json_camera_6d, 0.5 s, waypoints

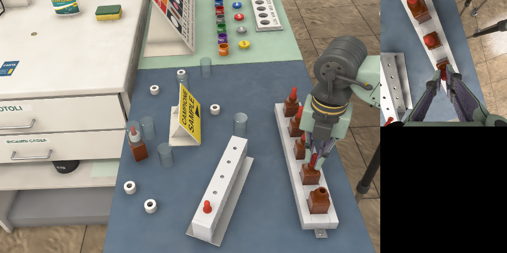R 269 64 758, 8 70 71, 92 23 -33, 10. Base. Camera 715, -8 -70 -71
{"arm": {"position": [0.269, 0.064, 0.758], "rotation": [0.394, -0.677, 0.622, 0.916, 0.232, -0.327], "gripper": 0.010}, "base": [0.000, 0.000, 0.000]}

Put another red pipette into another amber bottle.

{"arm": {"position": [0.269, 0.065, 0.759], "rotation": [0.394, -0.677, 0.622, 0.916, 0.232, -0.327], "gripper": 0.026}, "base": [0.000, 0.000, 0.000]}
